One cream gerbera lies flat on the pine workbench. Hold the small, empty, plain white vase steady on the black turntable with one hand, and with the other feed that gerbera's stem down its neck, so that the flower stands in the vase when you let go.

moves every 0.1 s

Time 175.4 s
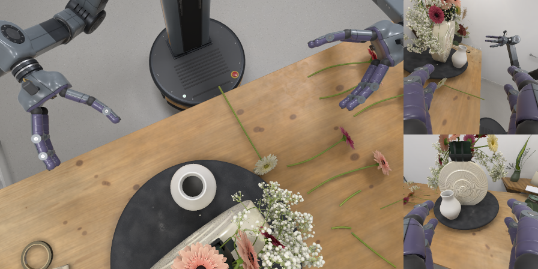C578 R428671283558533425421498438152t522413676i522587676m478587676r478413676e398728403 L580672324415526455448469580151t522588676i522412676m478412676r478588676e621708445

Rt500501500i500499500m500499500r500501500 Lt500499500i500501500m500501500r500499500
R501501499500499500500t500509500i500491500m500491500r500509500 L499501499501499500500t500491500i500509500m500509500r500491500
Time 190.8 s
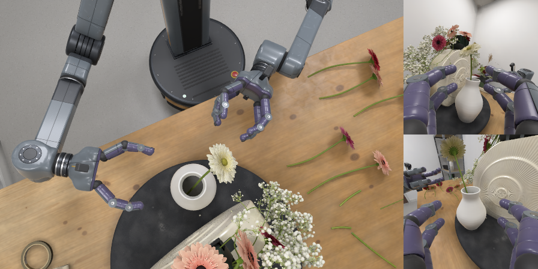C578 R459694261596524485484500401122t522430676i522570676m478571676r478429676e405719369 L520685294456473414414485549060t522540676i522461676m478461676r478539676e607721439

R495499501
hold
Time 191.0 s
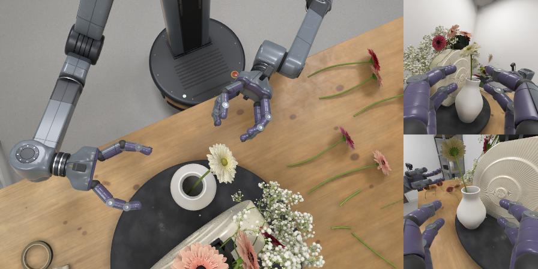C578 R458694261596524485484500401122t522430676i522570676m478571676r478429676e404719369 L520685294456473414414485549060t522540676i522461676m478461676r478539676e606721439

hold
hold
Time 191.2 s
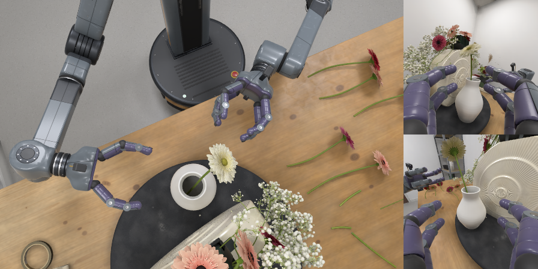C578 R458694261596524485484500401122t522430676i522570676m478571676r478429676e404719369 L520685294456473414414485549060t522540676i522461676m478461676r478539676e606721439

hold
hold
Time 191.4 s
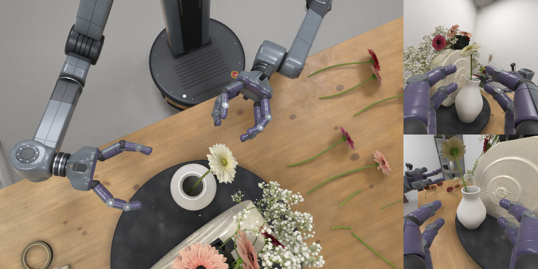C578 R458694261596524485484500401122t522430676i522570676m478571676r478429676e404719369 L520685294456473414414485549060t522540676i522461676m478461676r478539676e607721438

hold
hold
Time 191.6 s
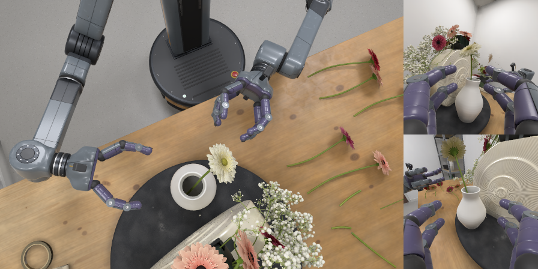C578 R458694261596524485484500401122t522430676i522570676m478571676r478429676e404719369 L520685294456473414414485549060t522540676i522461676m478461676r478539676e606721438

done
